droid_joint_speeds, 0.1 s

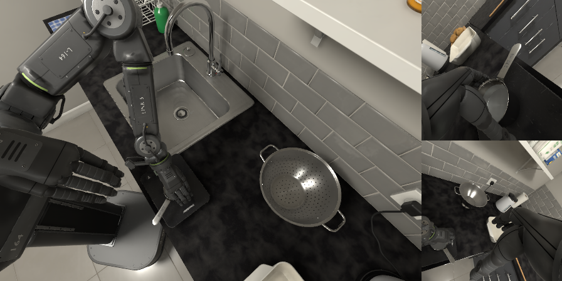R joints 155 10 -98 106 -64 81 -89, 341 67 1324, 0 0 -100, 100 0 0, 81, tips 13 -10 103, 18 89 104, 3 89 105, -11 90 102, -24 88 86. L joints -53 144 19 134 7 -22 103, 397 136 961, 0 0 -100, -68 73 0, 81, tips 14 19 99, 18 -97 101, 3 -98 101, -11 -98 97, -24 -94 81. Torso joints 781. Camera 544 4 1609, -7 45 -89, 99 14 -1

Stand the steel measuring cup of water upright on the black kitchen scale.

[0.00, 0.00, 0.00, 0.01, 0.00, 0.00, 0.00, 0.00, 0.000, 0.000, 0.000, 0.000, 0.000, 0.000, 0.000, 0.000, 0.000, 0.000, 0.000, 0.000, 0.000, 0.000, 0.000, 0.19, 0.03, -0.05, 0.05, 0.09, 0.08, 0.01, 0.00, 0.000, 0.000, 0.000, 0.000, 0.000, 0.000, 0.000, 0.000, 0.000, 0.000, 0.000, 0.000, 0.000, 0.000, 0.000, 0.001]
